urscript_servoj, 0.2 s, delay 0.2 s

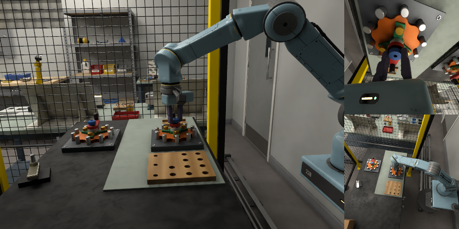R joints -7 42 -28 77 -2 77 16, 646 -96 81, 0 0 -100, 88 48 0, 26. Torso joints 588. Base. Camera 683 694 318, -5 -96 -27, -100 6 -3
servoj([-0.1144, 0.7333, -0.4884, 1.3516, -0.0264, 1.3483, 0.2818])
rq_move(164)
set_torso([0.588])
set_base([0.000, 0.000, 0.0000])

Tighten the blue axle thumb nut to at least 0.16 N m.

servoj([-0.1311, 0.7442, -0.5310, 1.3410, -0.0016, 1.3692, 0.4131])
rq_move(255)
set_base([0.000, 0.000, -0.0001])
